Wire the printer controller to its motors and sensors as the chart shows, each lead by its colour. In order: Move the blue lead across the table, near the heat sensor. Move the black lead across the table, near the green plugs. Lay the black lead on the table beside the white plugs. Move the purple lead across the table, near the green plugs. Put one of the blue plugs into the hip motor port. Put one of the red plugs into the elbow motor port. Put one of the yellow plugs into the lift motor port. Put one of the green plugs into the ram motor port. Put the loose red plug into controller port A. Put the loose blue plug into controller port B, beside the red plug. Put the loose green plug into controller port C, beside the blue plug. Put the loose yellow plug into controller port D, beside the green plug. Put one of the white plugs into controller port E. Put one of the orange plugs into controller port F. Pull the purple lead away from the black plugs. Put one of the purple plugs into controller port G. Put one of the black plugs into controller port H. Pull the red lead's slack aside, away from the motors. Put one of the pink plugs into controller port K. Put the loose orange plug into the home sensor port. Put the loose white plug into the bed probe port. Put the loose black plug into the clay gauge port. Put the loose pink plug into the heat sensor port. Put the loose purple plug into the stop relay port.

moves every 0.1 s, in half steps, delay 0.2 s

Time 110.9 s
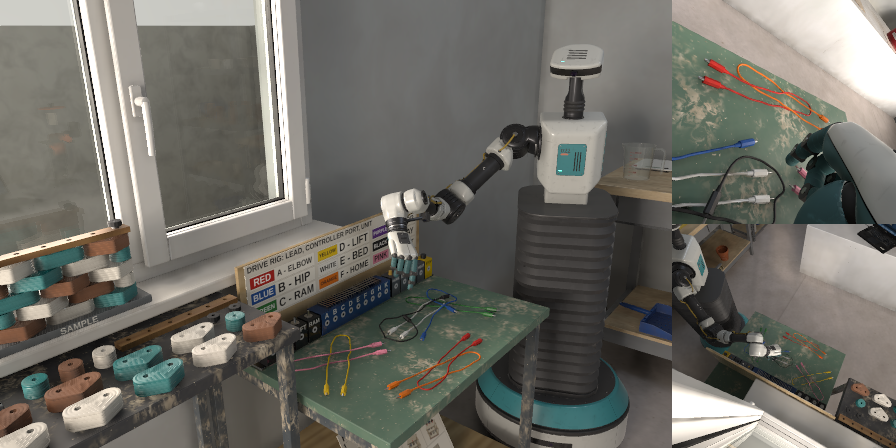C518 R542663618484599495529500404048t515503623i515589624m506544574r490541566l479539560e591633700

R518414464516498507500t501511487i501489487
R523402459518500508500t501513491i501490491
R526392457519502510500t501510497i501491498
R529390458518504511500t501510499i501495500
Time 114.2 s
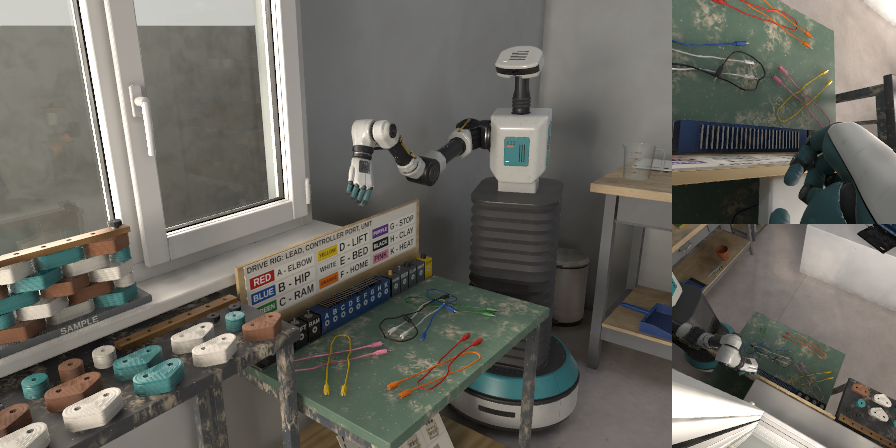C518 R511617666470592527512531406011t517528606i517565608m506543574r490540566l479539559e571604719

hold
hold
hold
hold
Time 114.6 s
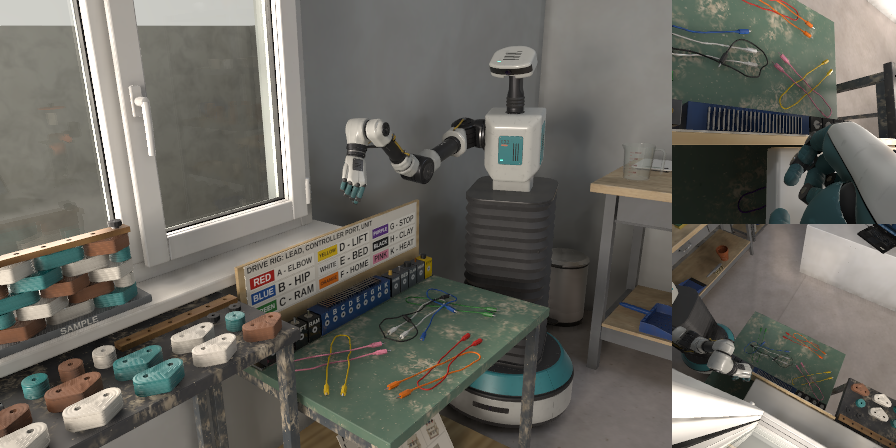C518 R508617670471592527511531406011t517528606i517565608m506543574r490540566l479539559e569604722

hold
hold
hold
hold
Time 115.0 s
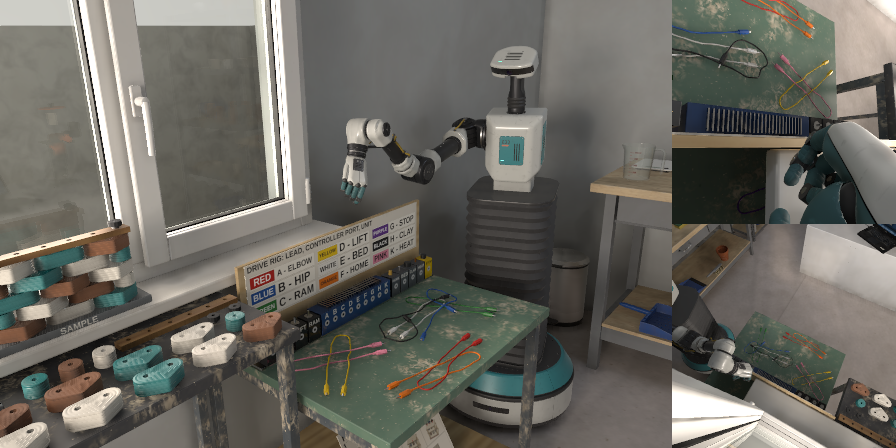C518 R508617670470592527511531406011t517528606i517565608m506543574r490540566l479539559e569605722

R500498510500502500500
R494500525502506499500
R483504548504510499500
R478512564506514498500
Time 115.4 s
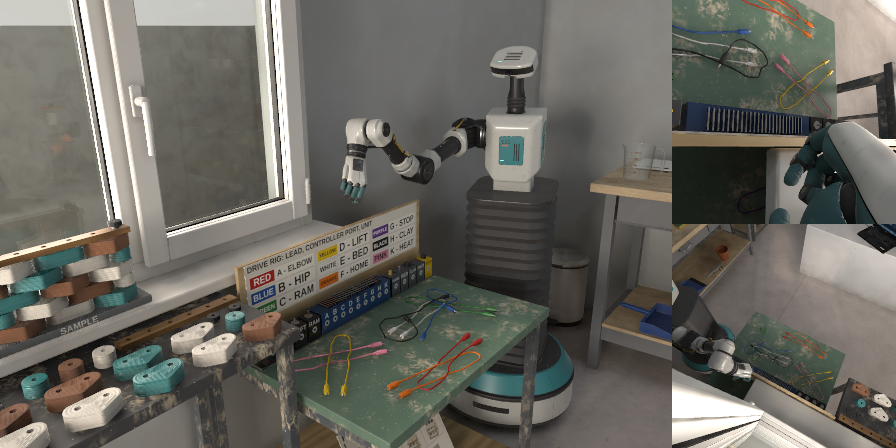C518 R508617671471592527510531406011t517528606i517565608m506543574r490540566l479539559e568605723

R479532578509518496500
R489556581512518493500
R505584564513512490500
R522602536512508489500
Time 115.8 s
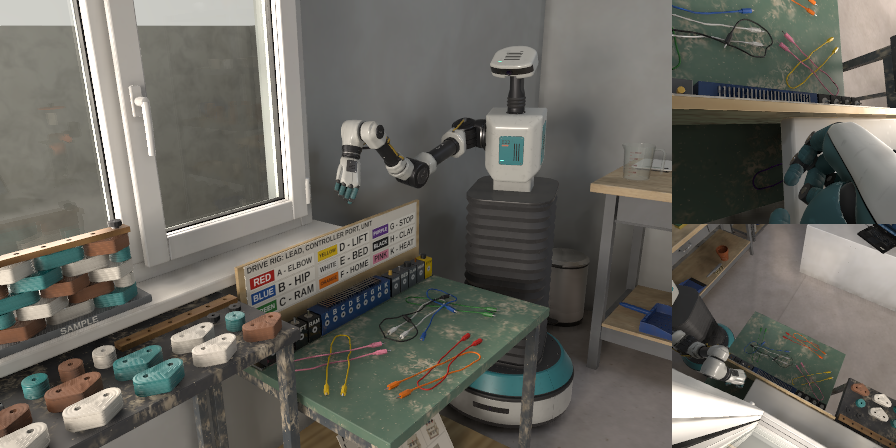C518 R503622684476591534501536407011t517528606i517565608m506543574r490540566l479539559e563613731

R527614520507506490500
R518616511501506494500
R496616515494508502500
R478614517489512508500
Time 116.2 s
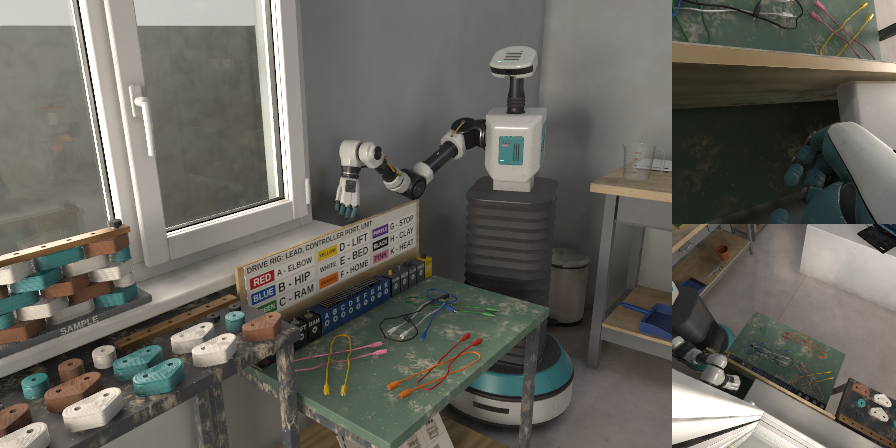C518 R507643692484590541499542409011t517528606i517565608m506543574r490540566l479539559e565627740

R463612518486514515500
R460610513484514519500
R459608506481512524500
R461602502479510528500
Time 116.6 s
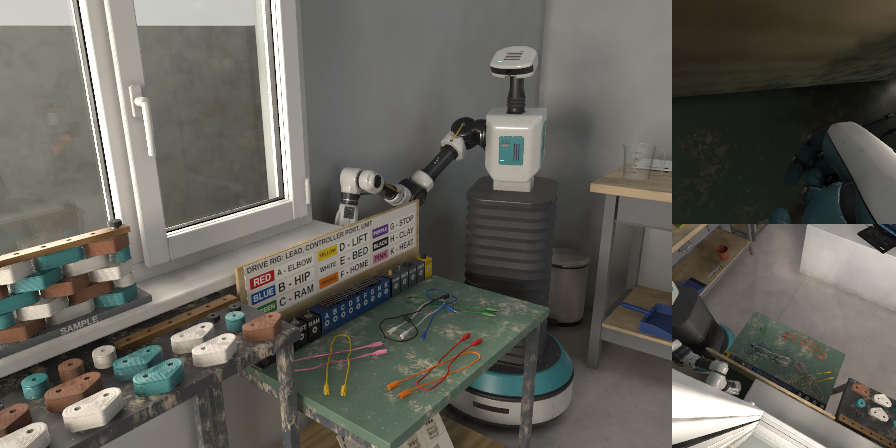C518 R502667694482591537489535407011t517528606i517565608m506543574r490540566l479539559e567637751

R468588497477506530500
R474572492477502530500
R479552488478500527500
R482538489481500524500
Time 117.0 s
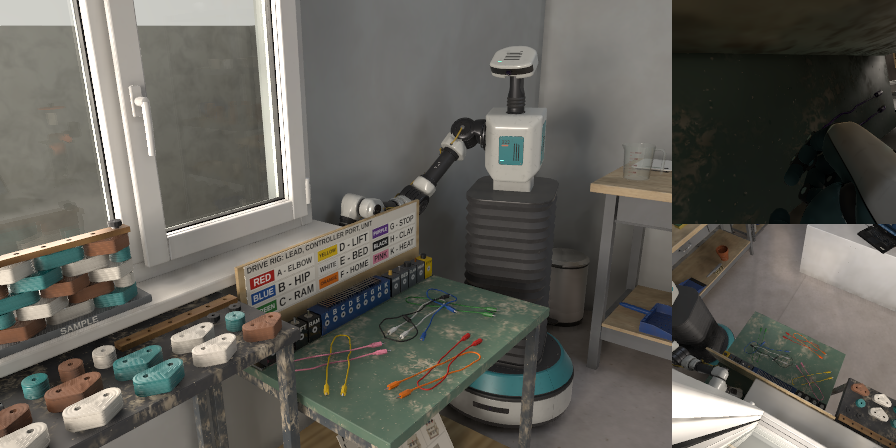C518 R494687694468591526478519404011t517528606i517565608m506543574r490540566l479539559e572645758

R486522491484498519500
R489514496488498517500
R493506498491498512500
R497502500494500509500
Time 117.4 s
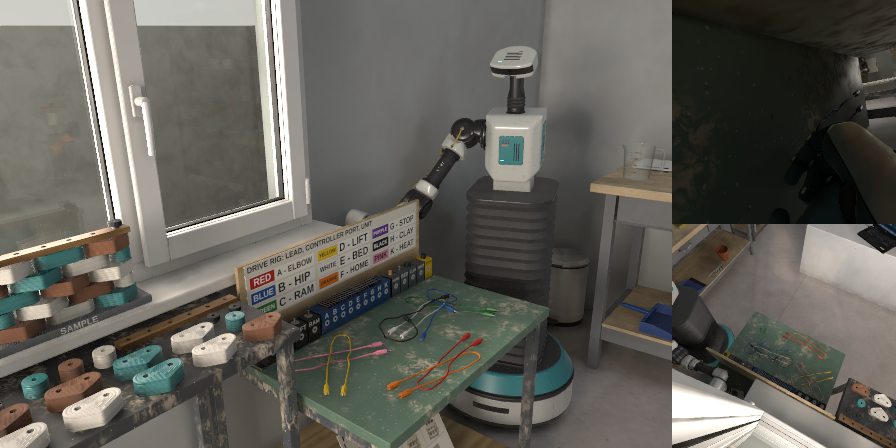C518 R489694692455588515477505403011t517528606i517565608m506543574r490540566l479539559e575648761

hold
hold
hold
hold
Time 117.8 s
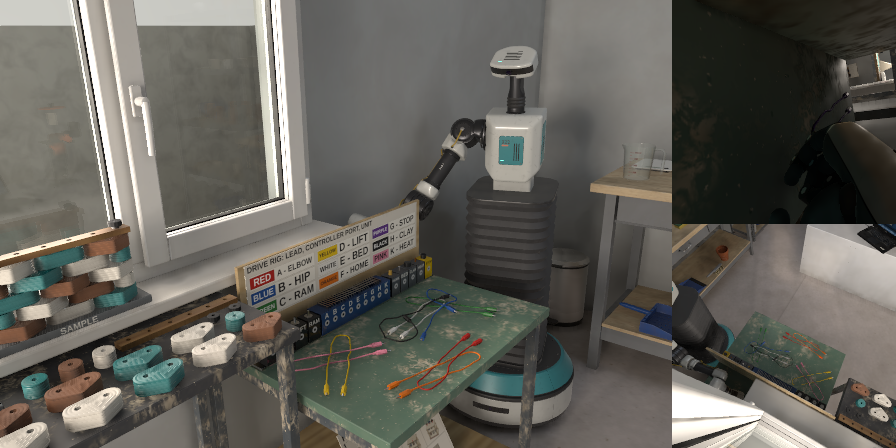C518 R488695691450586512477500403011t517528606i517565608m506543574r490540566l479539559e575649762

B503499500
B510497500
B520494500
B530491500
B538488500
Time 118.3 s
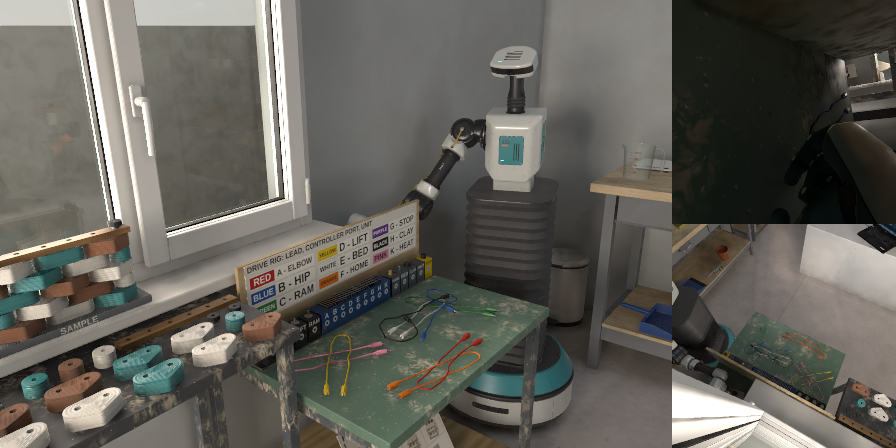C518 R487695690450586512477500403011t517528606i517565608m506543574r490540566l479539559e573649759

B542487499
B543487499
B538488500
B532490500
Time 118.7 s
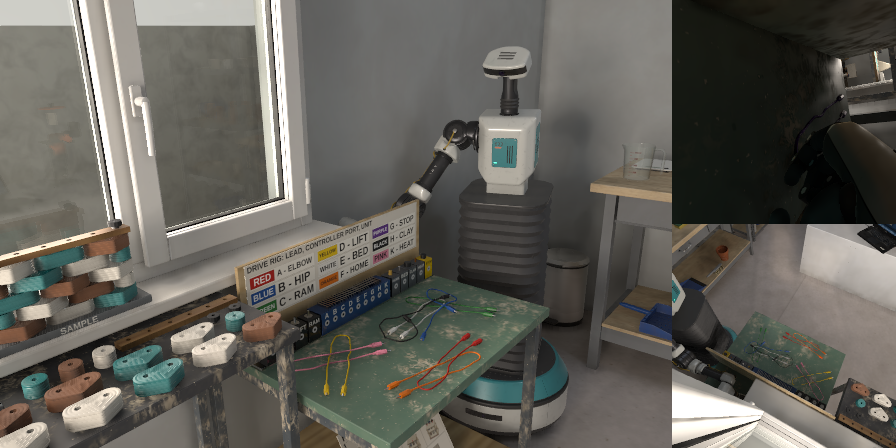C518 R475696678451586512477500403011t517528606i517565608m506543574r490540566l479539559e561649746

B523493500
B512497500
hold
hold
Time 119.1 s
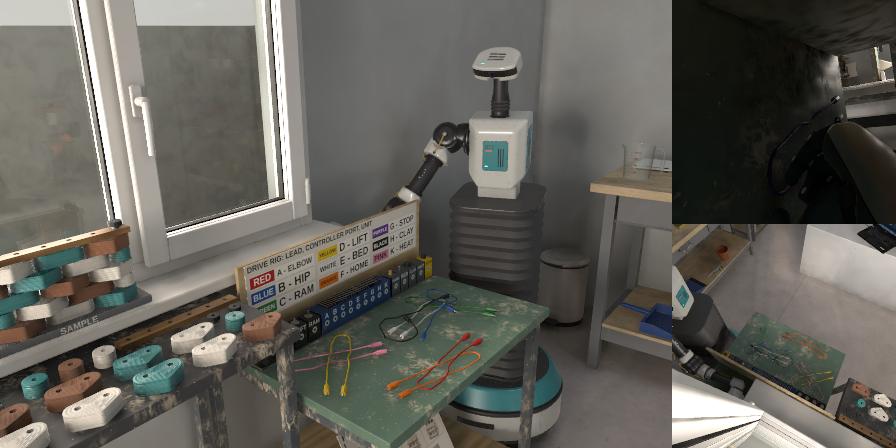C518 R466696668451586512477500403011t517528606i517565608m506543574r490540566l479539559e554650740

R501494502
hold
hold
hold
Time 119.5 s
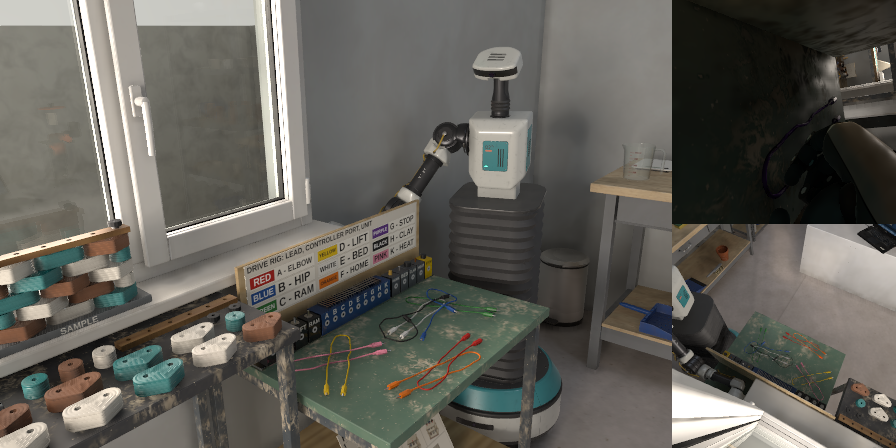C518 R467695669450586512477500403011t517528606i517565608m506543574r490540566l479539559e554649739

hold
hold
hold
hold
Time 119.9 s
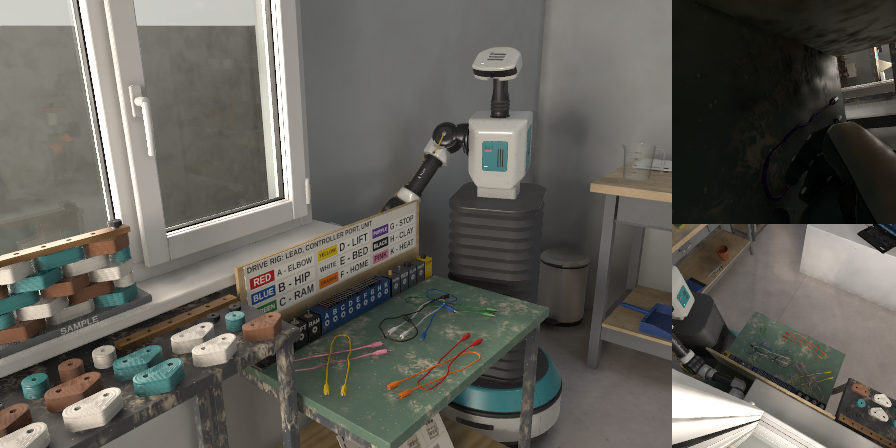C518 R466695668451586512477500403011t517528606i517565608m506543574r490540566l479539559e554649739

R503498500
R503500500
R503504500
R503506500500500503500
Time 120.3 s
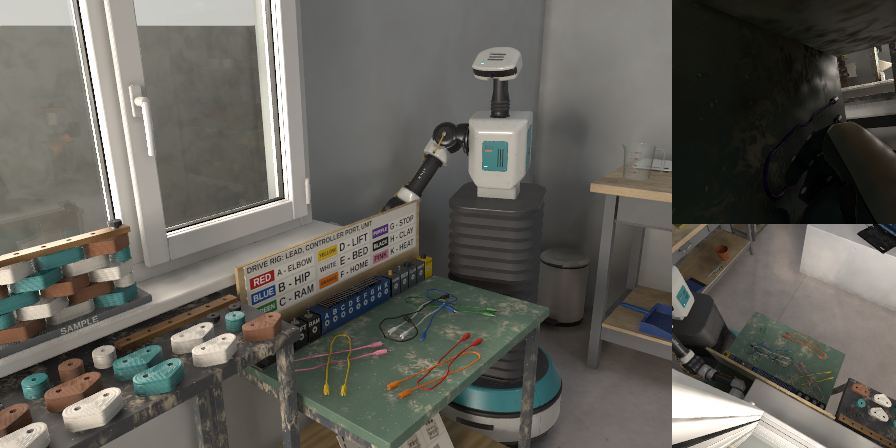C518 R466696668451586512477500403011t517528606i517565608m506543574r490540566l479539559e554649739

R503508498
R504508499
R503502500
hold
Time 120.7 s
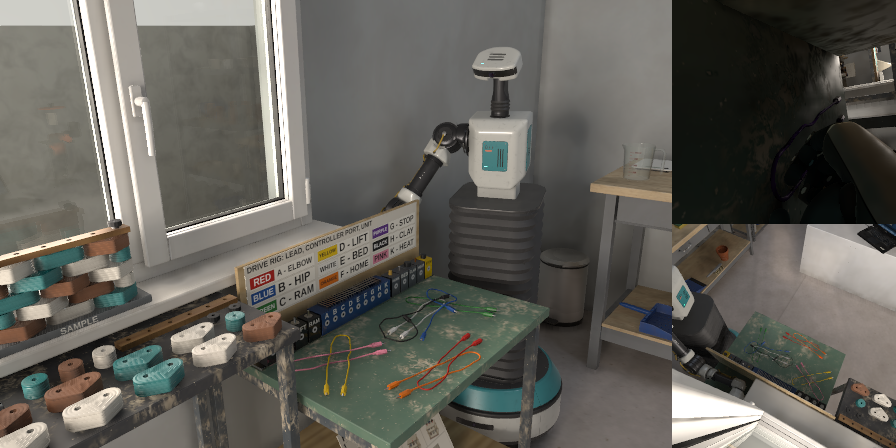C518 R466698668450586512477500403011t517528606i517565608m506543574r490540566l479539559e555650738

R501498502
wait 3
R503500500t500505500i500495500
R503502500
hold
Ri500495500
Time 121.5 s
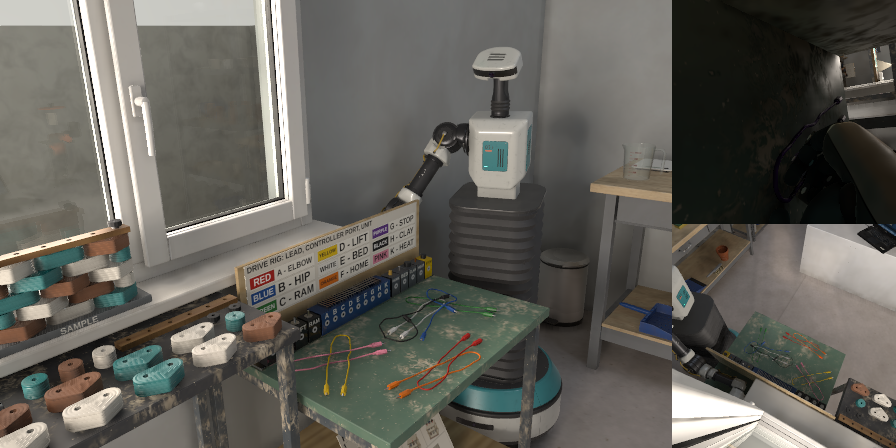C518 R466698668449585512477499403008t517530606i518564608m506543574r490540566l479539559e555649738

R504502505t500501500
Rt500498500i500495500
Rt500496500i500496500
Ri500496501
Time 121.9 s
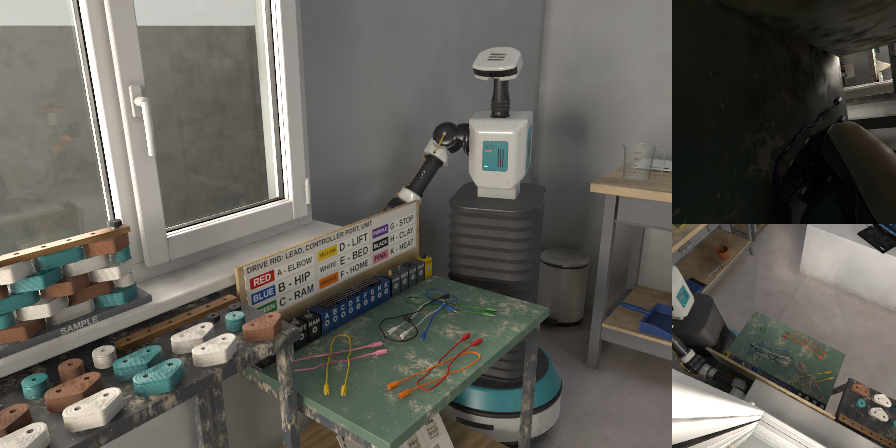C518 R466698668449585511477499403003t517534606i518559607m506543574r490540566l479539559e555650738

Ri500496501
Ri500496501
Ri501496500
Rt501505498i501497498m500500499r500500499
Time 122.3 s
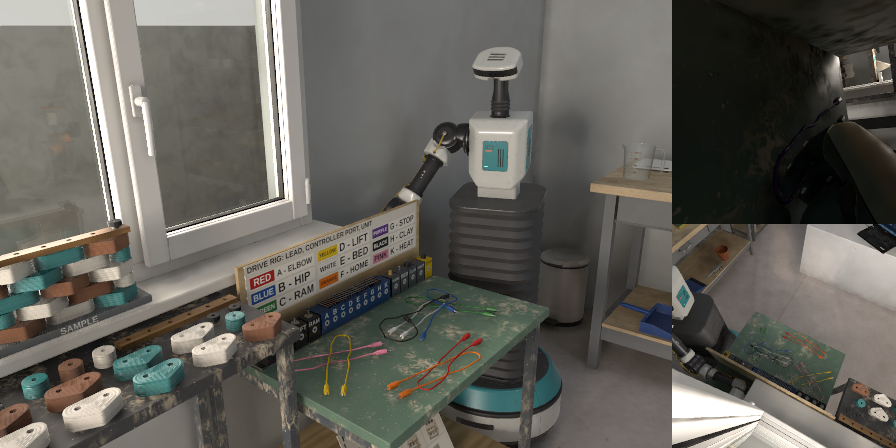C518 R466698668449585511477499403005t517530606i519555608m506543574r490540566l479539559e555650738

Rt502515494i502489493m500500497r500500497l500500498
Rt503522488i504483487l500500497
Rt503520489i504483488m500500497r500500497
Rt503520488i504482488m500500497r500500497l501500497
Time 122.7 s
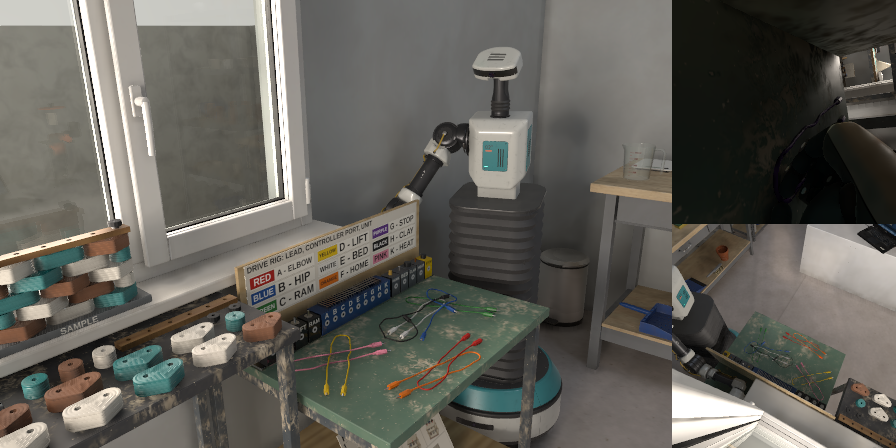C518 R466698668450586512477499403000t518536604i520550605m506543572r490540564l479539558e555650738

Rm500500497r500500497
Rt503521486i504481486m500500497r500500497l501501498
R500498503t504523485i505480484m500500497r500500497l500500498
R500496503t504523484i505480483m500500497l500500498
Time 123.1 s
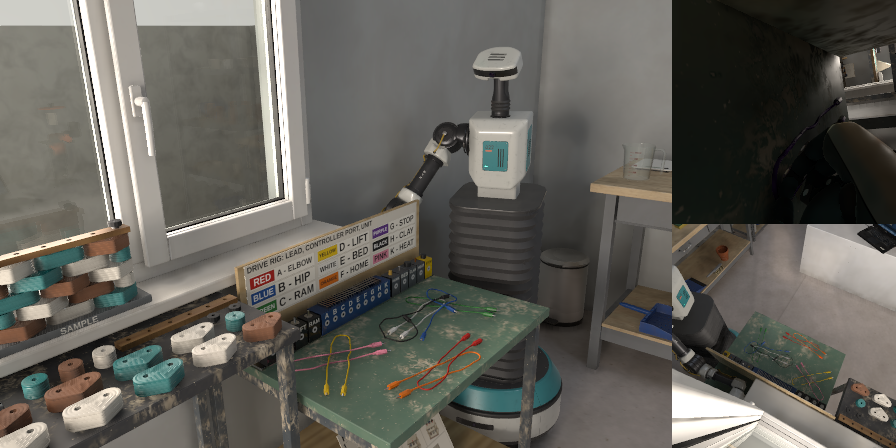C518 R467698668449586511477499403000t518538606i520549606m507543569r491540561l479539555e555650738

R500492503t504524483i505479482m500500497r500501498l500500498
R501488502m500500497
R503484500t504524483m500501498r499501498l500501499
R503484500t503520487i504482486m500501498r499501498l500501499
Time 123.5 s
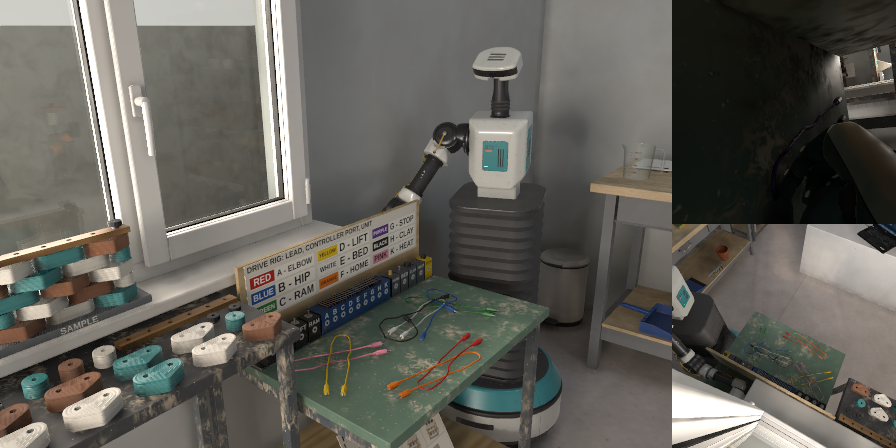C518 R466698668450586512477500403000t517538607i520549607m507544565r491540558l479540552e555650738

Rt502516490i503486489m500501498l500501498
Rt502513492i503489491m500501498r500501499l500501499
R503494500m500501499r500502499
Rt502514492l500501500
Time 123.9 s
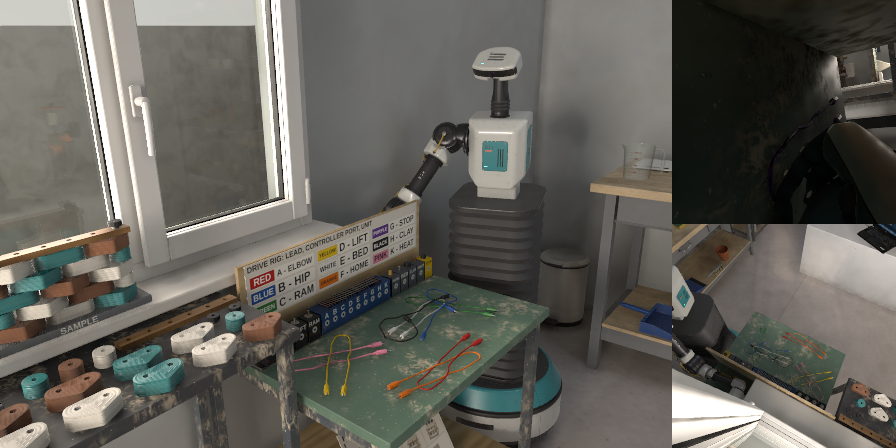C518 R466696668450586512477500403000t517538607i520549608m507545562r490541556l478541551e554649739

Rm500500501
B497501500
B486505500
Ri503488491 B470510500
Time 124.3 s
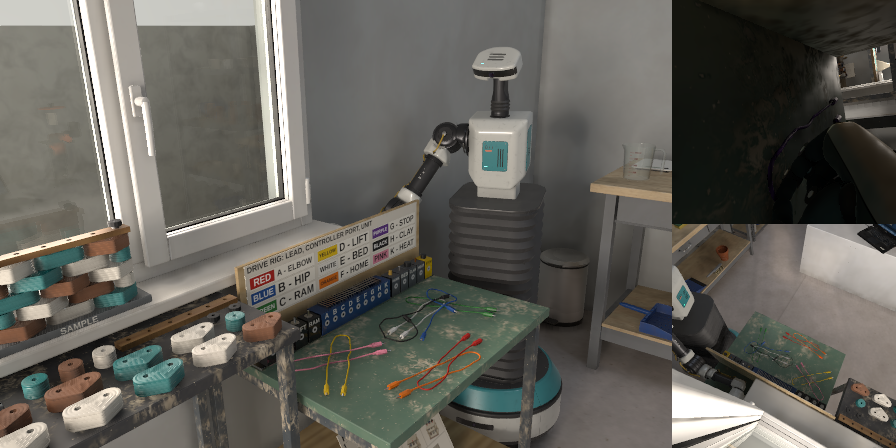C518 R466696668450586512477500403000t517538607i519549608m507545562r490543555l478542550e555649739

R508490507 B456514500
B450516500
B449516500
B457514500
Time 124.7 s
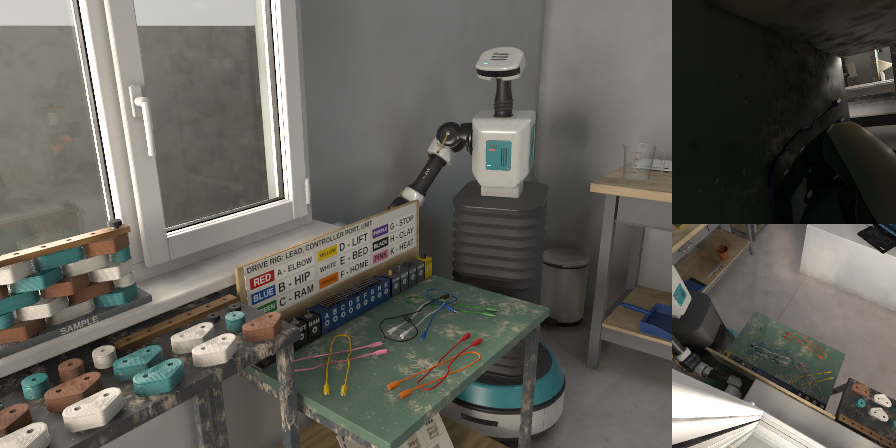C518 R476696678450586512477500403000t517538607i519549608m507545562r490543555l478542550e566650752

B471510500
B488504500
hold
hold
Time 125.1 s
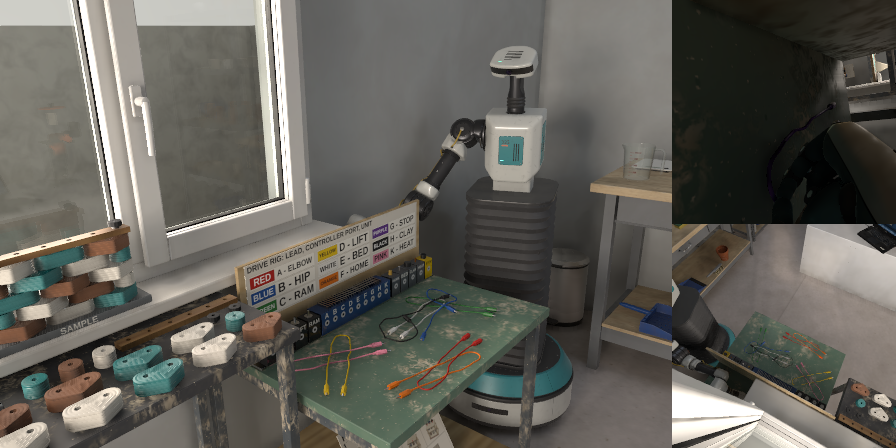C518 R488695690449585511477499403000t517538607i519549608m507545562r490543555l478542550e575649760

hold
hold
hold
hold
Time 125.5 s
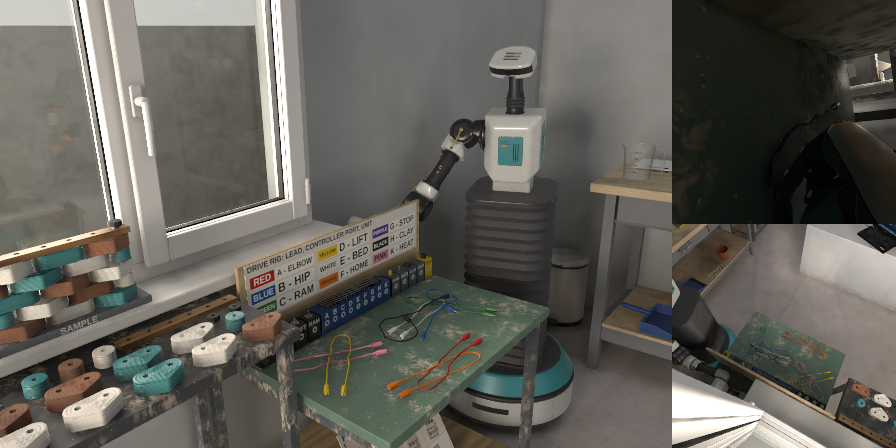C518 R487696689450586512477500403000t517538607i519549608m507545562r490543555l478542550e575650760

hold
hold
hold
hold
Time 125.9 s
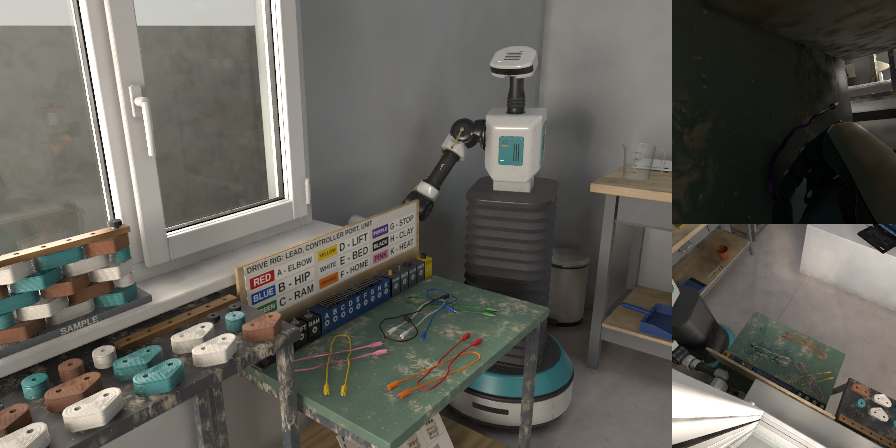C518 R487696690450586512477500403000t517538607i519549608m507545562r490543555l478542550e575649760

R506492505500500497500
R513488508502500493500
R520474510505498486500
R530456510507496482500
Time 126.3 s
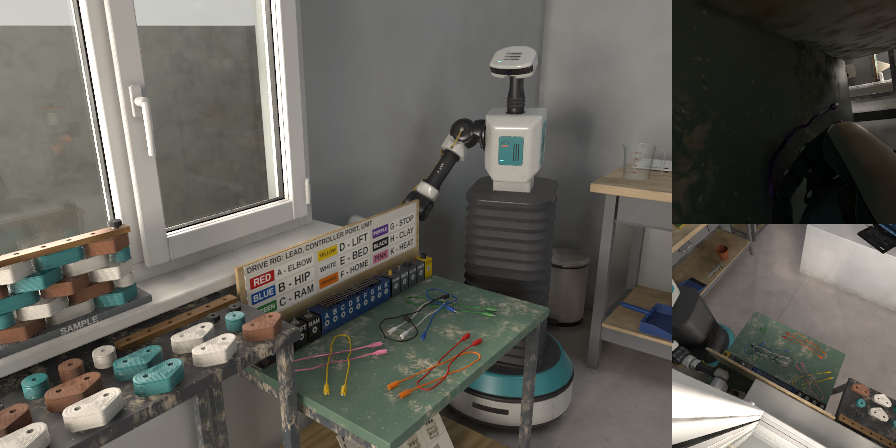C518 R488696690451586512477500403000t517538607i519549608m507545562r490543555l478542550e575650761

R540424507509490478500t502515491i503487490
R548398501510484480500t503517489i504485488
R548376497508482487500t503519487i504483486
R545370493507480492500t503522485i504482484
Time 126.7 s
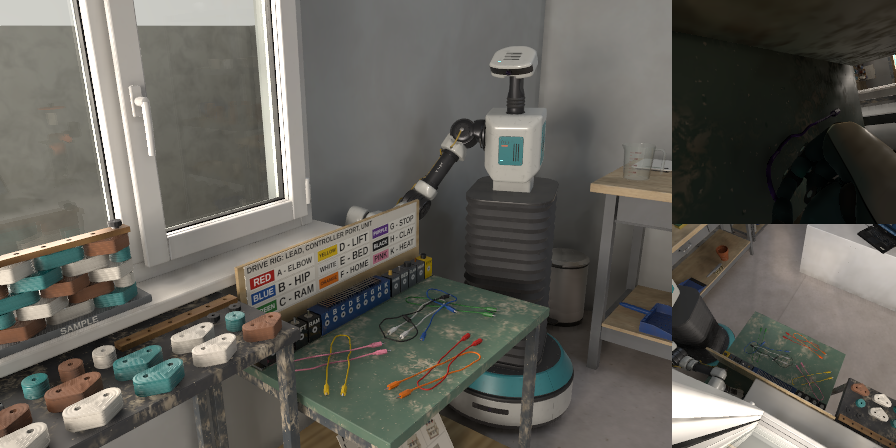C518 R494686691461591514482508402000t517538607i519549608m507545562r490543555l478542550e571647764

R544364495506480498500t504524483i505480482
R542364499505480504500t504525481i505478480
R540364503506482511500
R539366508505484514500i506478480
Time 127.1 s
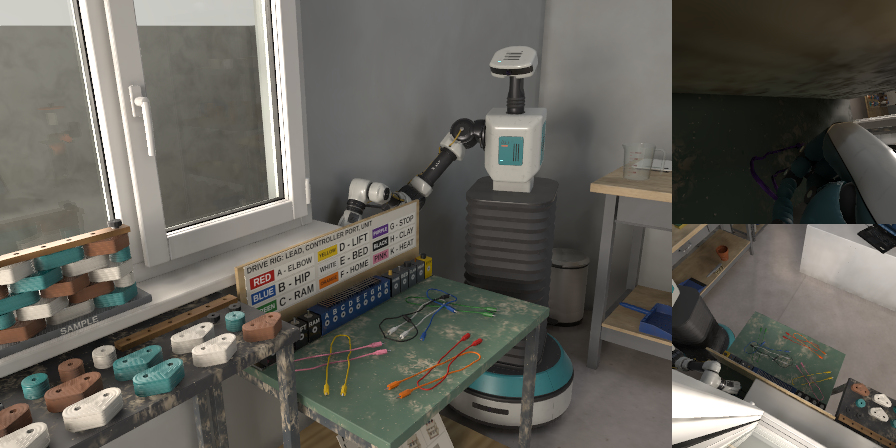C518 R503661690462592513495512401000t517538607i519549608m507545562r490543555l478542550e566643764

R533362510503488518500
R525362514502492519500
R521362514497496522500
R520364513494498525500
